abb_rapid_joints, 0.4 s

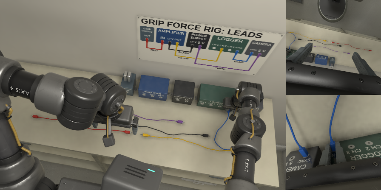R joints 71 18 -91 17 -61 2 89, 678 -390 51, 16 0 -99, 0 100 0, 13. L joints 145 18 -89 126 -67 52 -150, 300 90 548, 0 0 -100, 0 100 0, 110. Torso joints 844. Base. Camera 58 -42 1235, 47 9 -88, 18 -98 -1
T_ROB_R: MoveAbsJ [70.8,18.4,-91.4,16.5,-61.5,2.3,88.9], vmax, fine, tool0;
T_ROB_R: g_MoveTo 13.0;
T_ROB_L: MoveAbsJ [145.5,18.5,-88.6,126.2,-66.7,52.4,-149.9], vmax, fine, tool0;
T_ROB_L: g_MoveTo 110.0;
Set_torso [843.8];
Set_base [0.0,0.0,0.0];

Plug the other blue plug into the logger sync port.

T_ROB_R: MoveAbsJ [72.2,14.9,-112.0,13.8,-55.2,18.8,100.2], vmax, fine, tool0;
T_ROB_R: g_MoveTo 8.5;
Set_base [-0.1,0.0,0.0];
